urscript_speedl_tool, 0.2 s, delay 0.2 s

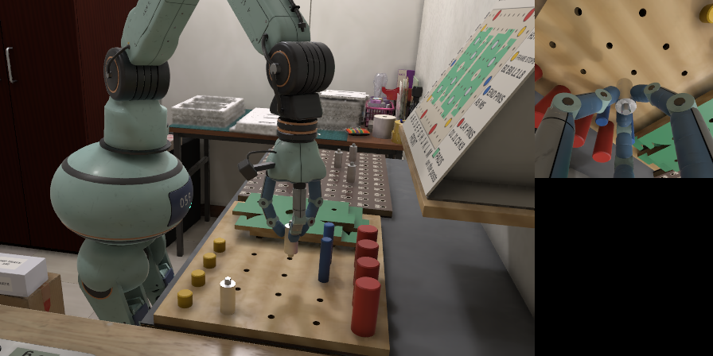R 50 322 697, 1 100 -1, -12 1 99, 15, tips 0 -14 146, 14 9 146, -14 8 146. Base. Camera 1311, 1 32 95, 100 -3 0

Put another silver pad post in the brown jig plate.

speedl(in_tool([-0.092, 0.226, 0.003, 0.00, 0.00, 0.00]), a=5)
rq_move(210)
set_thumb([0.000, 0.000, 0.000])
set_index([0.000, 0.000, 0.000])
set_middle([0.000, 0.000, 0.000])
set_base([0.000, 0.000, 0.00])
